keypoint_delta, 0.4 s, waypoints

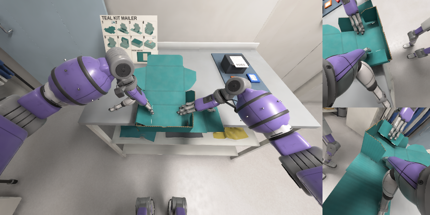R 196 510 310, 8 100 0, -99 8 9, 96, tips -16 -25 109, 21 144 96, 10 156 97, -18 145 97. L -132 417 273, -53 83 -16, -80 -55 -25, 96, tips 18 31 114, 27 -143 96, 5 -150 107, -21 -143 100. Base. Head 0 54. Camera 1326, 0 81 58, 100 0 0

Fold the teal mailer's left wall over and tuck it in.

R498504499507497499507503497t500500500i510498503m487488513r501499502 L499502501500497499498499500i500500500m497492488r508495492 B500500500 E501500
